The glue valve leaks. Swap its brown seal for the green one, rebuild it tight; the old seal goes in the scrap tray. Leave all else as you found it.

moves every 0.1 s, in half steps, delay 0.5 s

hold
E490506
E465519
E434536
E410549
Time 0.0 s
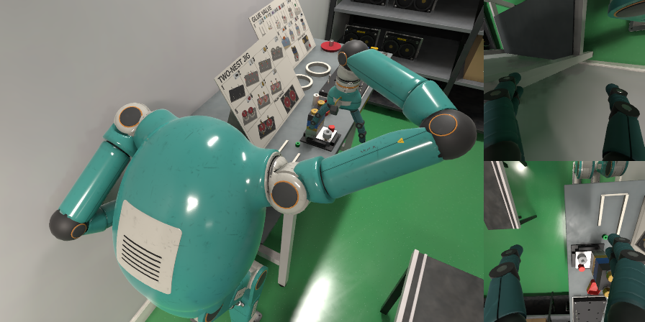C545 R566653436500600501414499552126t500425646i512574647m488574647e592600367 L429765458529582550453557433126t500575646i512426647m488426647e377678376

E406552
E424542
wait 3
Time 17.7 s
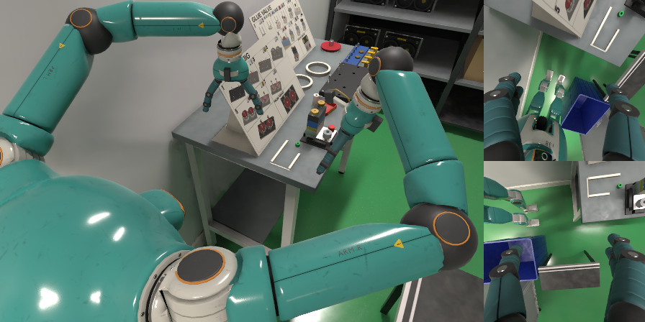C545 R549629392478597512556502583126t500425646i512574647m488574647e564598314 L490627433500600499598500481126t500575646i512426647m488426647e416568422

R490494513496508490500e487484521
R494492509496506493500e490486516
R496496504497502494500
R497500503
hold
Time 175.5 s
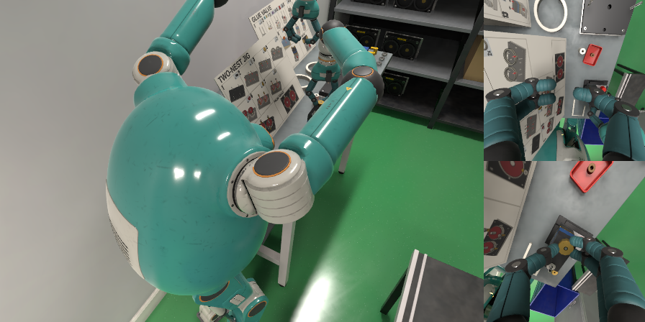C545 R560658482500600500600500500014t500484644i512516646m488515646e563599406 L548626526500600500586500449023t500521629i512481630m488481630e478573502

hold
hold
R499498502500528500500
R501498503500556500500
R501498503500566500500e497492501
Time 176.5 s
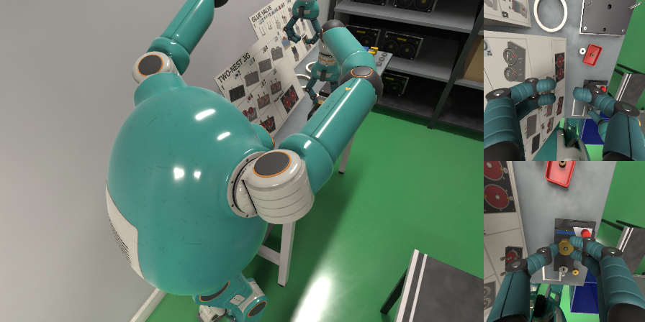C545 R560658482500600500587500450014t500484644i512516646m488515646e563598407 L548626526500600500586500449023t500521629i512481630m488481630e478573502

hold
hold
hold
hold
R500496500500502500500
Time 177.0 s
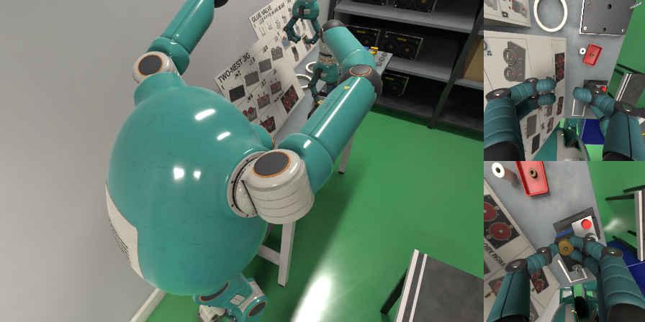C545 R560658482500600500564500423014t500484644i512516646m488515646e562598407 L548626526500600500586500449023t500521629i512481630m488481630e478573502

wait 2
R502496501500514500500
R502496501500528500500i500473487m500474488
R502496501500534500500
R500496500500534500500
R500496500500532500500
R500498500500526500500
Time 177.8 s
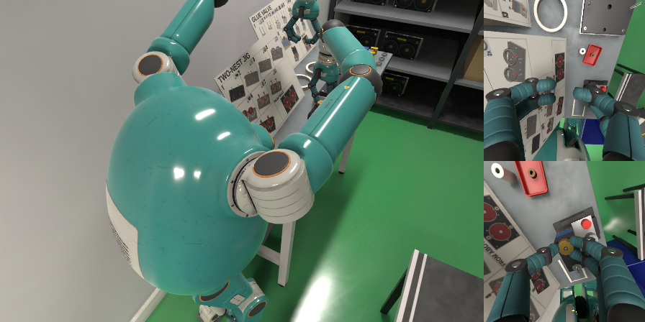C545 R560658482500600500563500423014t500484644i512516646m488515646e562598407 L548626526500600500586500449023t500521629i512481630m488481630e478573502

R500498500500516500500
hold
hold
R500496500502504501500t500525487i500479491m500480491
Rt500509497i500493498m500493498
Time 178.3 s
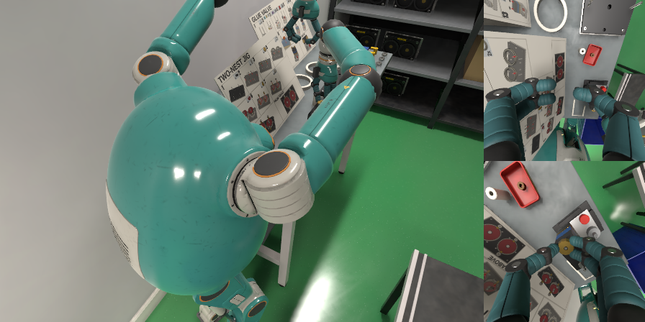C545 R560658482500600500537500407014t500484644i512516646m488515646e562598407 L548626526500600500586500449023t500521629i512481630m488481630e478573502

R500498500500502500500t500499500i500501500m500501500
R498496499500492500500t500498500i500502500m500502500e497492503
R498492499500452500500t500497500i500503500m500502500e497490501
R498488499500412500500t500497499i500504499m500503499e500494500
R498488499502394501500t500495500i500505500m500506500e503498499
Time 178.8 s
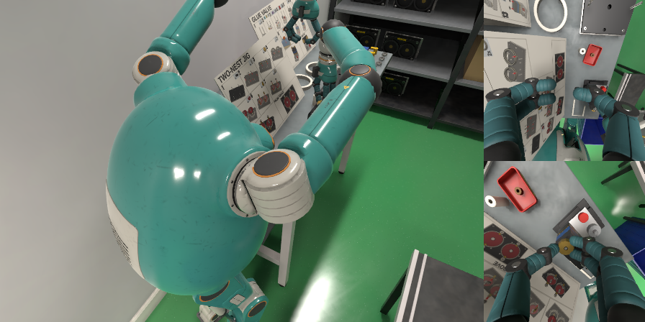C545 R560658482500600500533500406014t500484644i512516646m488515646e562598407 L548626526500600500586500449023t500521629i512481630m488481630e478573502

R498488499503390499500e503498497
R499496497503388499500t500497501m500504500e503502499
R499510497500386500500t500498501
R501516498501386498500
R501512498503396499500
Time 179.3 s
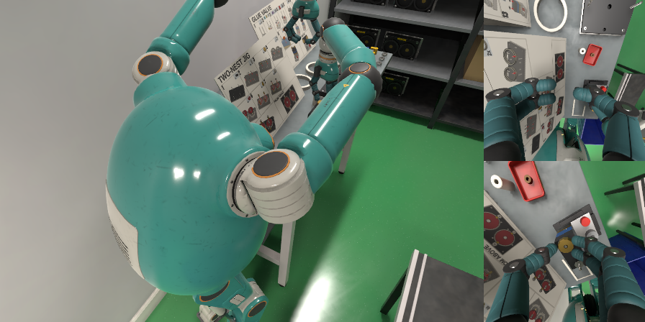C545 R560656482500600500570500429023t500480645i512520646m488519646e562597407 L548626526500600500586500449023t500521629i512481630m488481630e478574502

R501508498502436501500
R500502500500476500500
hold
hold
R500500500500502500500t500505500i500496500m500496500
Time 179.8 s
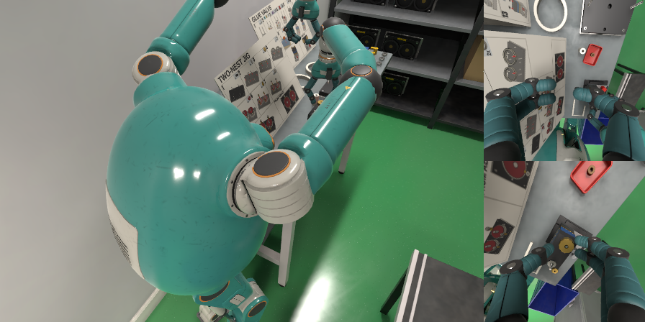C545 R560656482500600500599500517031t500475646i512524646m488524646e563599406 L548626526500600500586500449023t500521629i512481630m488481630e478574502

R500500500500504500500
R500500500500504500500t500505500i500496500m500496500
R500498500500506500500t500501500i500499500m500499500
R500498500500516500500t500507498i500496499m500495499e500492500
R500500500500524500500t500514495i500490497m500490497
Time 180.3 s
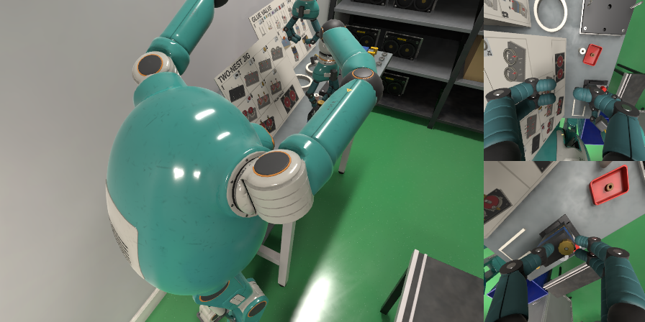C545 R560657482500600500590500545031t500475646i512524646m488524646e563600406 L548626526500600500586500449023t500521629i512481630m488481630e478573502

R500500500500524500500t500519492i500486495m500485495
R500500500500518500500t500511495i500492497m500491497
R500500500500510500500t500510496i500492498m500491497
Rt500509497i500493499
Ri500493498
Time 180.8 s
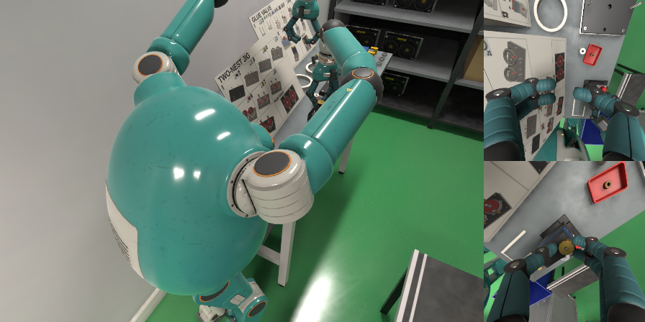C545 R560657482500600500592500538022t500481645i512520646m488520646e563599406 L548626526500600500586500449023t500521629i512481630m488481630e478573502

Ri500494498m500492498
Rt500512495i500492497m500490497
R500500500500502500500t500522489i500484493m500482493
R500500500500504500500t500532481i500475489m500473488
R500500500500504500500i500475489
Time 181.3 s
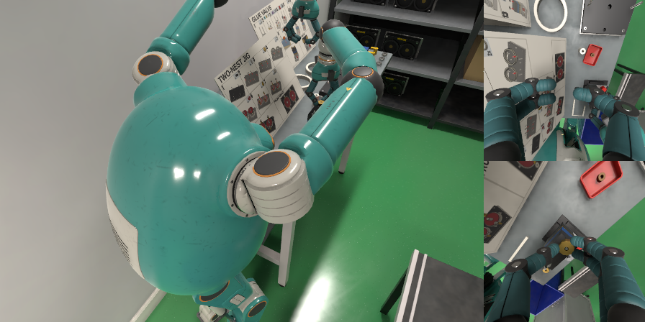C545 R560657482500600500597500525017t500484645i512517646m488518646e563599406 L548626526500600500586500449023t500521629i512481630m488481630e478573502

R501498498500506500500t500527485i500479491m500477490
R501498498500518500500t500522489i500484493m500480492
R500498500499530502500t500524488i500482493m500479492
R500498500499538502500t500527485i500480491m500476490
R501500498500542500500t500530483i500477490m500473488
R501500498498542499500t500531481i500477489m500471486
R501500498497536501500
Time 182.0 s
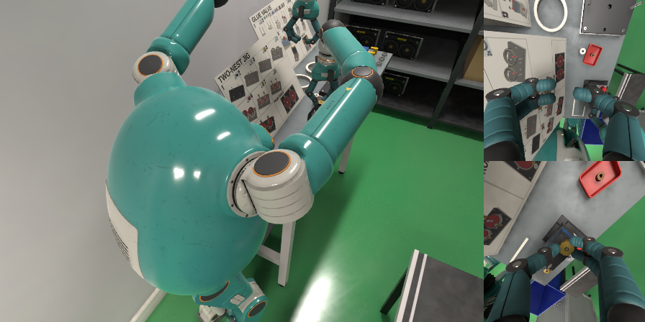C545 R560658482500600500598500522014t500485644i512516645m488518646e563599406 L548626526500600500586500449023t500521629i512481630m488481630e478573502

R500498496499522502500
R500498496
hold
hold
R500500496500500500500t500517492i500488495m500485494
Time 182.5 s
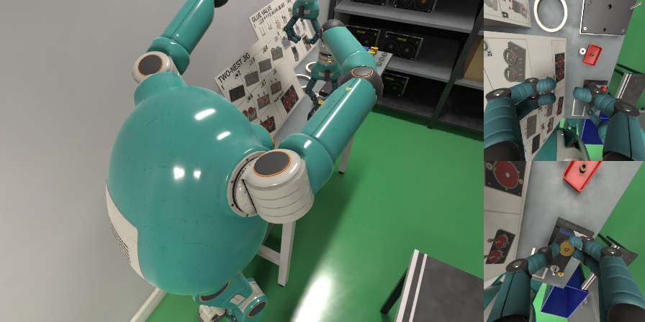C545 R560657482500600500599500486014t500485644i512514645m488518646e562599407 L548626526500600500586500449023t500521629i512481630m488481630e478573502

Rt500499500i500499500m500499500
Rt500498500i500501500m500501500
Rt500498500i500502500m500502500
R499500497t500498500i500504500m500503500
R499496497498500499500t500494500i500507500m500506500
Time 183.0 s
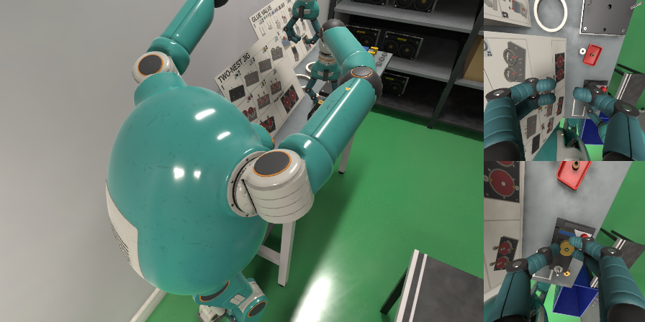C545 R560657482500600500598500481014t500486644i512514645m488518646e563599407 L548626526500600500586500449023t500521629i512481630m488481630e478573502

R499476497500494500500t500491500i500507500m500504500e497480501
R499458493500482500500t500493501i500507501m500503500
R492464466500448500500i500503501
R485484437502414501500
R484496419502400501500e571492430
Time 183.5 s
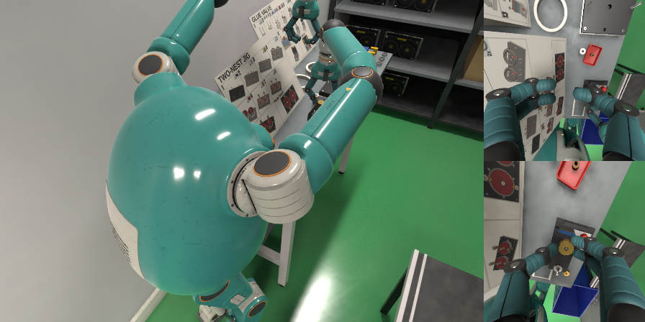C545 R560657482500600500598500481021t500482645i512519646m488521647e563599407 L548626526500600500586500449023t500521629i512481630m488481630e478573502

R482498414500396500500e560492430
R481500412500396500500e553498431
R481498412500396500500e546502433
R481502412500394500500e540506437
R483506417500394500500e534508440
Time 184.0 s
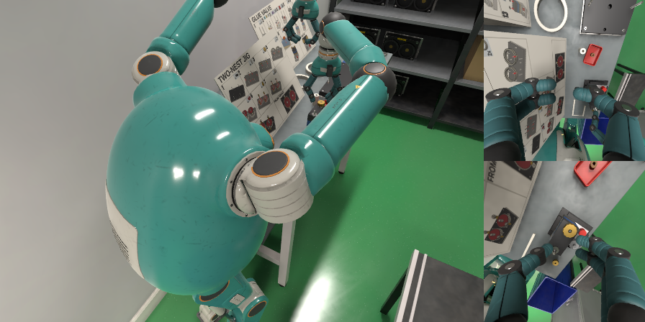C545 R558651475500600500598500519034t500474645i512525647m488525647e569595400 L548626526500600500586500449023t500521629i512481630m488481630e478573502

R486520431500396500500e527516453
R489536450500396500500e518528467
R493558471498396499500e511540483
R497574488498396499500e504546495
R498588495500396500500e502552501
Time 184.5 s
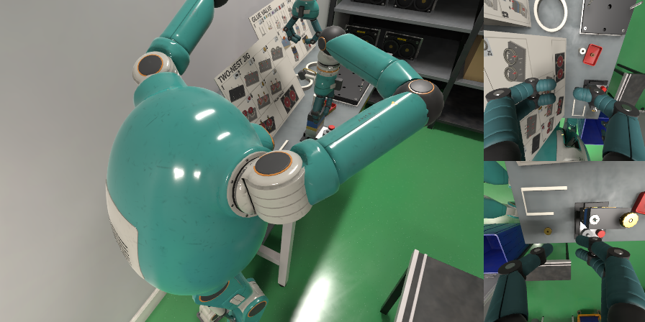C545 R553651451500600501539499592034t500474645i512525647m488525647e584594381 L548626526500600500586500449023t500521629i512481630m488481630e478573502

R500586500500402500500e502548501
R500574500500432500500
R500556500500464500500
R500530500500486500500
R498510499
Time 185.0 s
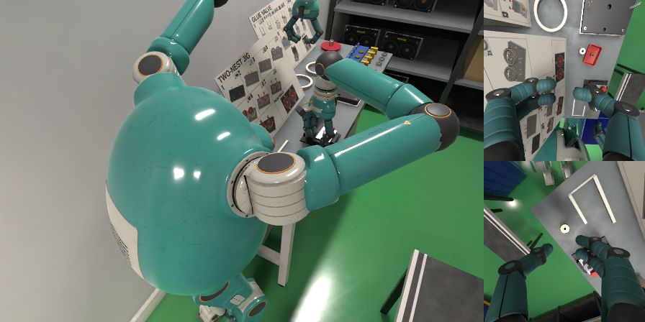C545 R551663439500600500444500583034t500474645i512525647m488525647e588602373 L548626526500600500586500449023t500521629i512481630m488481630e478573502

hold
R500500500
hold
hold
hold
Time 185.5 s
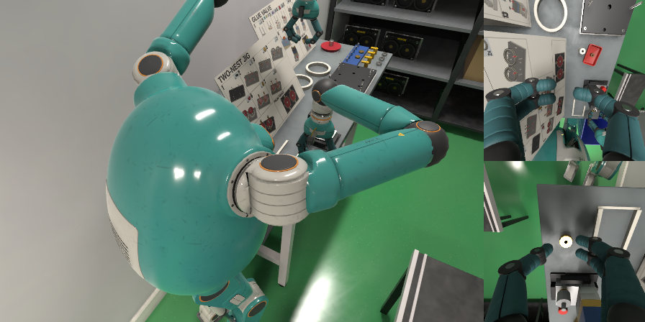C545 R551680439500600499409500542034t500474645i512525647m488525647e588612374 L548626526500600500586500449023t500521629i512481630m488481630e478573502

R502502501
hold
R500500500
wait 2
R497514501
R497528501
R497532501
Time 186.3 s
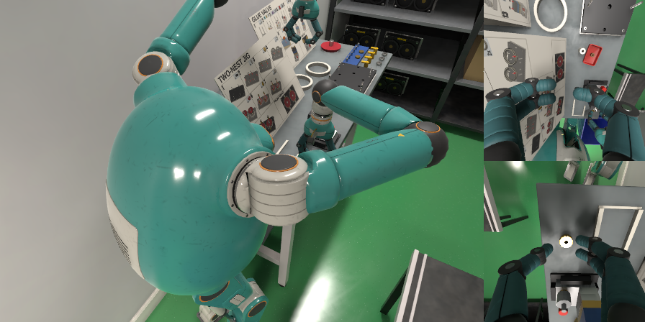C545 R551680439500600500410500543034t500474645i512525647m488525647e588612374 L548626526500600500586500449023t500521629i512481630m488481630e478573502

R500528500
R502516501
R500504500
hold
hold
R500500500500498500500t500504500i500495500m500496500
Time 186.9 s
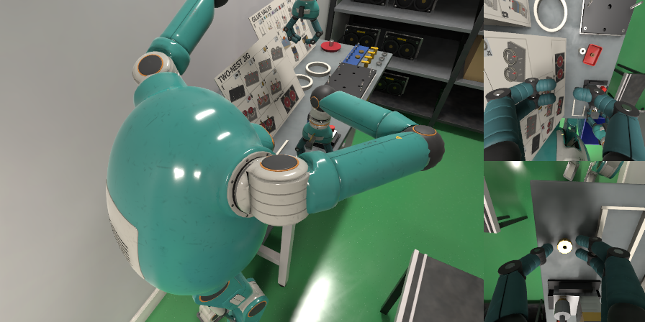C545 R550686439500600499409500543034t500474645i512525647m488525647e588615374 L548626526500600500586500449023t500521629i512481630m488481630e478573502

Rt500505500m500495500
Rt500505500i500494500m500495500
Rt500505500i500494500m500495500
Rt500505500i500494500m500495500
Rt500505500i500494500m500495500
Rt500501500i500494500m500495500
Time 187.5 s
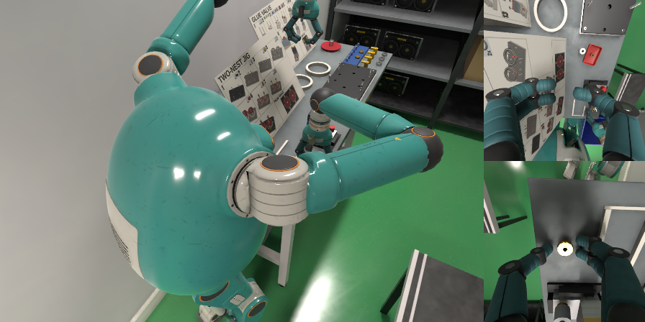C545 R551687439500600500409500542033t500474645i512525647m488525647e588616374 L548626526500600500586500449023t500521629i512481630m488481630e478573502

R500496500t500503499i500498499m500498499
R500474500t500507497i500495498m500495498
R500444500502496501500t500512496i500493497m500493497
R502416501503472499500t500512495i500492497m500492497
R500400500500444500500
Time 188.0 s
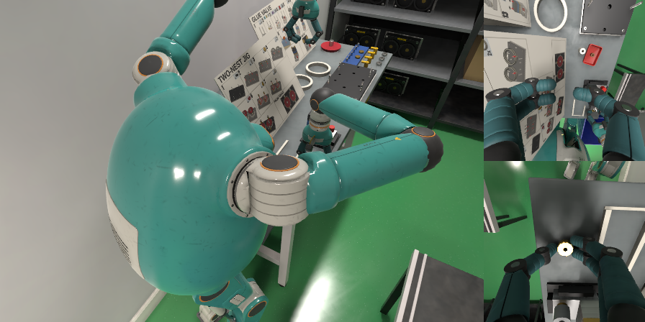C545 R551687439500600500409500542019t500481646i512516647m488518647e588616374 L548626526500600500586500449023t500521629i512481630m488481630e478573502

R499394502500418500500t500511496i500491497m500491497e500436500
R502400505500400500500e497440503
R502416520500394500500
R505434544501394498500
R507462570501392498500
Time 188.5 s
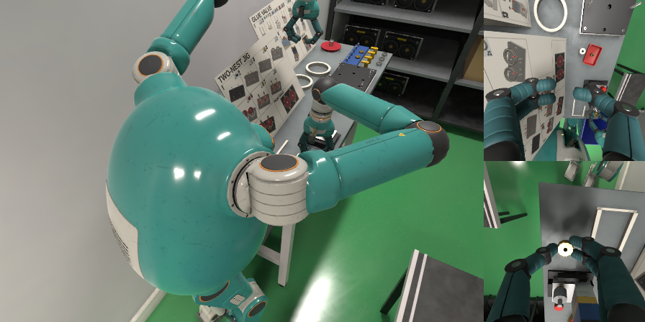C545 R551676439500600501406500533017t500482645i512515647m488517647e588610373 L548626526500600500586500449023t500521629i512481630m488481630e478573502

R510484589500392500500
R511496598502396501500e454502572
R510500595503402499500e448498571
R508510573503416497500e457504556
R505520545503434499500
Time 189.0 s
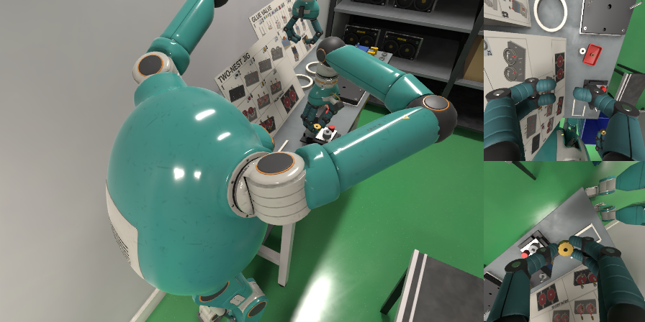C545 R551650446500600500421500439016t500483645i512515647m488517647e585597381 L548626525500600500586500449023t500521629i512481630m488481630e478573502

R503516523503462499500
R503508508503486499500
R502502501
hold
hold
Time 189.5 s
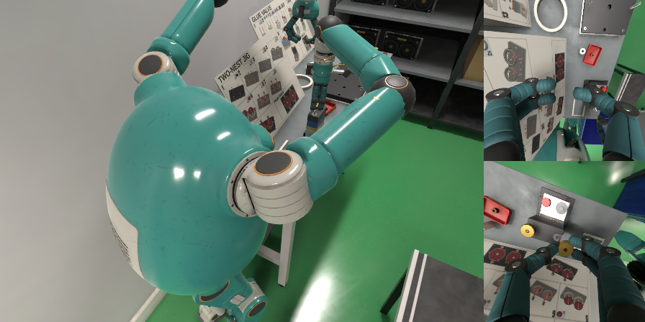C545 R553650468500600499492499400016t500483645i512515647m488517647e574598396 L548626526500600500586500449023t500521629i512481630m488481630e478573502

R501506498
R501512498
R501516498
R498516499
R498510499
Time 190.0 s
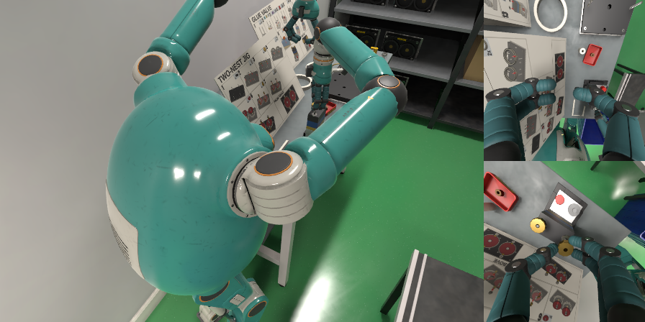C545 R554652471500600500509500400016t500483645i512515647m488517647e573599398 L548626526500600500586500449023t500521629i512481630m488481630e478573502

Rm500491497
Rm500491497
hold
hold
R500504500
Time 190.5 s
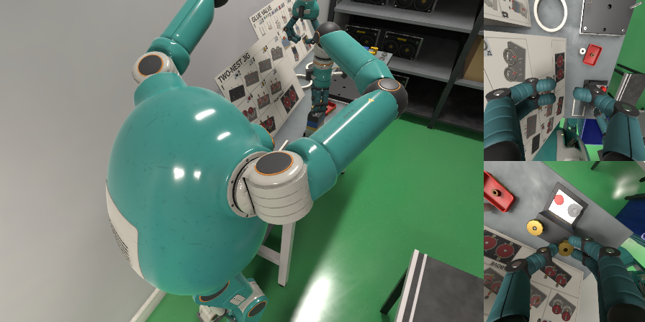C545 R554655470500600500509500400013t500485645i512513646m488516646e573601397 L548626526500600500586500449023t500521629i512481630m488481630e478573502

R500508500
R500508500
R500506500500502500500
R500504500500540500500
R500504500499586502500t500510497i500496499m500491497
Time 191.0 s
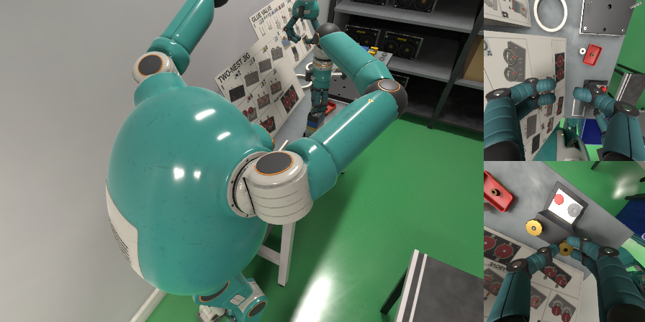C545 R554655470500600500509500400012t500484645i512512646m488516646e573601397 L548626526500600500586500449023t500521629i512481630m488481630e478573502

R500504500497612501500t500511496i500495498m500490496e500496500
R502502501497618501500
R502502501498618499500m500489496
R500504500500620500500i500493498
R500504500500620500500e501494498
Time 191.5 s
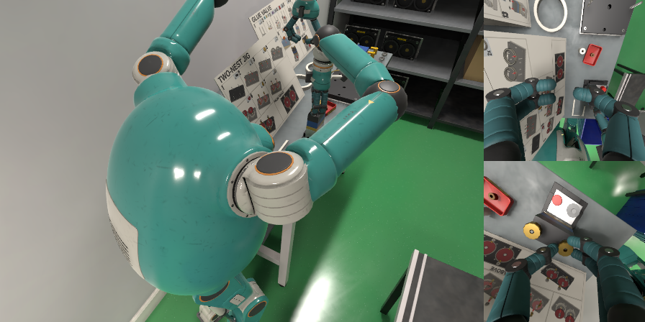C545 R554657470500600500497500400015t500483645i512512646m488517647e573602397 L548626526500600500586500449023t500521629i512481630m488481630e478573502

R502502501499620502500
R502502501497618501500
R502504501497618501500
R503504503498620499500e500494500
R504502502498620499500
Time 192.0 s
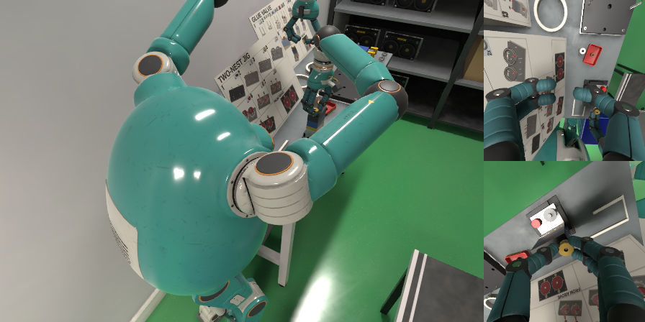C545 R554657470500600500411500455015t500484645i512514646m488518647e574602397 L548626525500600500586500449023t500521629i512481630m488481630e478573502

R504502502498620499500
R504502502500620500500e501494498
R504502502500618500500
R506502502498616499500
R506504500497618501500
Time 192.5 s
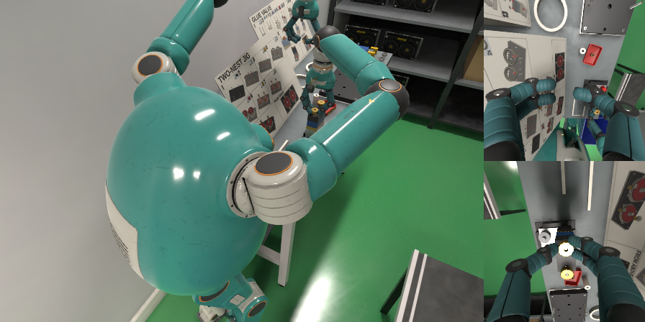C545 R553657469500600500427500568015t500483645i512514647m488518647e574600396 L548626525500600500586500449023t500521629i512481630m488481630e478574502

R504502500497618501500e501492498
R504502500498620499500
R504504500498620499500
R505502498497620501500e500494500
R505502498497620501500
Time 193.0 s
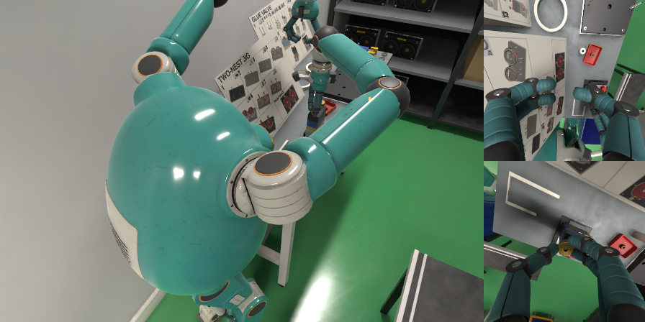C545 R553657469500600500517500599015t500483645i512513647m488517646e574600396 L548626526500600500586500449023t500521629i512481630m488481630e478573502

R503504499497618501500
R503502499497618501500e498492499
R503502499497620501500
R501504498497616501500
R501502498498580499500
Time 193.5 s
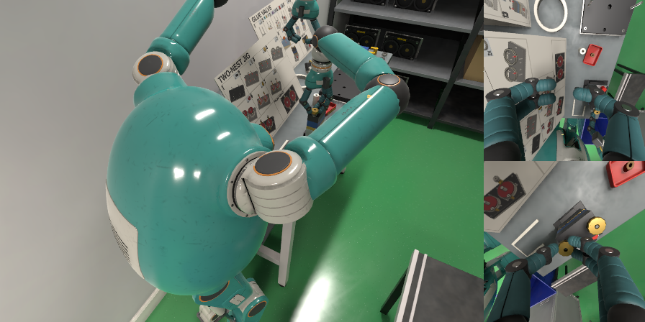C545 R553657470500600500598500518015t500483645i512513647m488517646e573598397 L548626526500600500586500449023t500521629i512481630m488481630e478573502

R499502497500532500500
R498502499
hold
Rt500510497i500495498m500490497
R498502499499502502500t500504499i500498499m500496499
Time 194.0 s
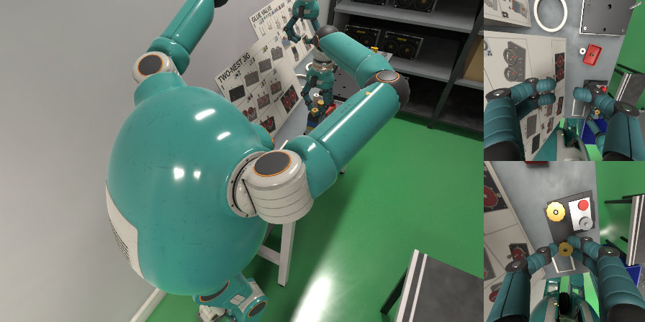C545 R554657470500600500563500423015t500483645i512513646m488517646e573596397 L548626526500600500586500449023t500521629i512481630m488481630e478573502

Rt500499500i500501500m500501500
Rt500498500i500502500m500502500
R498502499500496500500t500497500i500503500m500503500
R496498498500462500500t500496500i500505500m500504500
R496490498501420498500t500494500i500511501m500507500e500494500
R499486497503398499500t500496500i500511500m500504500e501492498
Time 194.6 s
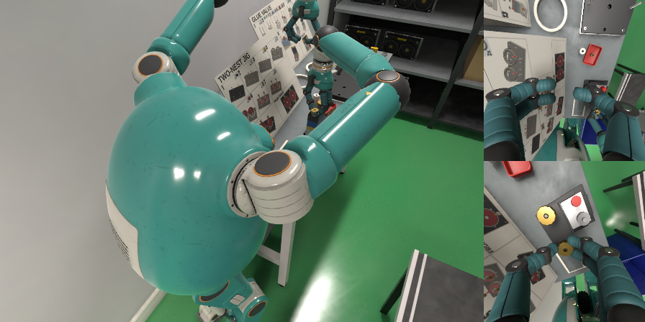C545 R554657470500600500557500418016t500482646i512513646m488517647e573596397 L548626526500600500586500449023t500521629i512481630m488481630e478573502

R501486498503394499500i500508500m500502500e501496498
R501490498500392500500i500502500e501502498
R501498498500390500500i500499500e502506501
R501500498503390499500
R501498498503392499500
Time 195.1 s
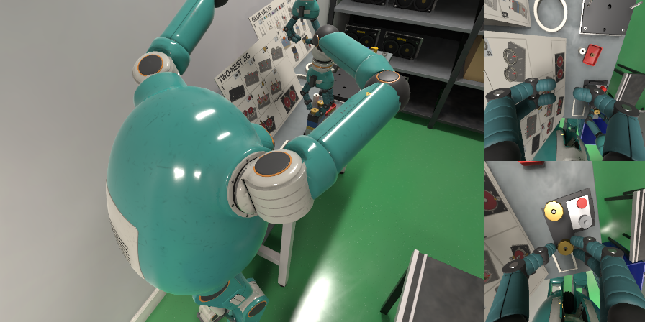C545 R553656470500600500584500446028t500476646i512521647m488523647e573596397 L548626526500600500586500449023t500521629i512481630m488481630e478573502

R501500498500392500500
R501502498500390500500e500504500
R503502499503390499500
R504500502503390499500
R502500501501392498500
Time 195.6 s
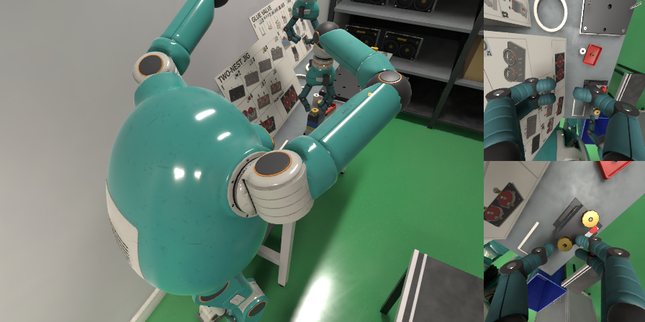C545 R553654470500600501589500545032t500475646i512524647m488524647e574597396 L548626526500600500586500449023t500521629i512481630m488481630e478573502

R502500501500392500500e498500499
R502500501500392500500
R502500501503394499500
R500502500502394501500
R502500501500392500500e500500500
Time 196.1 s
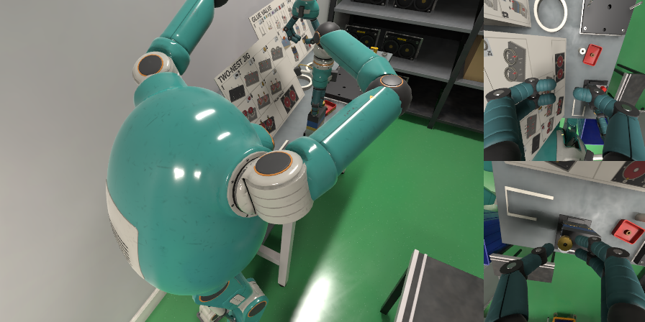C545 R554654469500600500507500600032t500475646i512524647m488524647e574599396 L548626526500600500586500449023t500521629i512481630m488481630e478573502

R501500503503390499500
R501500503503390499500
R500500500501390498500
R499500502501390498500e497498503
R499500502502392501500
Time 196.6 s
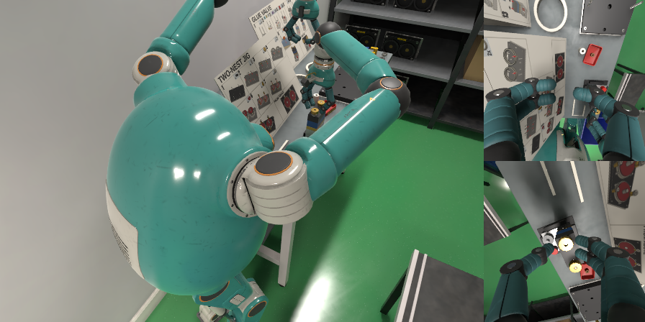C545 R554654469499600500419500559032t500475646i512524647m488524647e574600396 L548626526500600500586500449023t500521629i512481630m488481630e478573502

R499500502502392501500
R497506501501390498500
R497512501501392498500e497504501
R499514502503392499500e500504500
R500512500503394499500e501506498
